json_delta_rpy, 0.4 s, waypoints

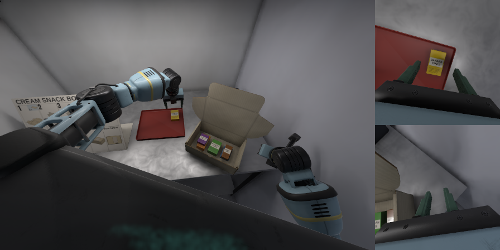R 499 -244 82, 58 -12 -81, -20 -98 0, 30. L 654 279 97, 19 9 -98, 43 -90 0, 81. Base. Head 18 50. Camera 129 24 603, 61 20 -77, 31 -95 0

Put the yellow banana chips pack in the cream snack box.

{"right": {"position": {"x": -0.1, "y": -0.1, "z": 0.1}}, "left": {"position": {"x": -0.5, "y": -1.7, "z": -44.8}, "rotation": {"roll": 0.0, "pitch": 0.0, "yaw": -0.5}, "grip": 0.58}, "base": {"forward": 0.0, "left": 0.1, "turn_left": 0.0}, "head": {"pan": -0.1, "tilt": 0.0}}
